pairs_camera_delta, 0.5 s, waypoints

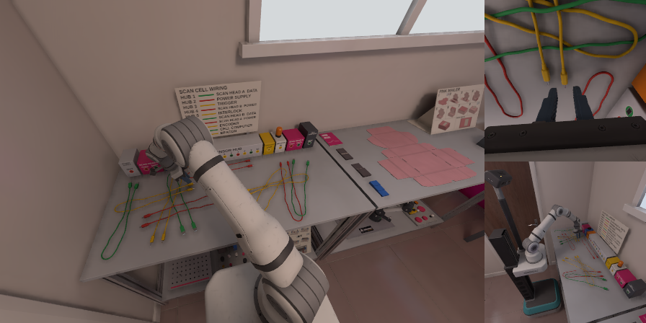R -274 88 874, 31 57 76, -43 -63 65, 24. Base. Camera 727, 0 -72 -70

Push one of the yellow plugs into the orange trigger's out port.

position x=+0 y=+26 z=+26 rotation rx=-0.2 ry=+0.1 rz=+0.2 | base forward=+0 left=+0 turn_left=+0.0
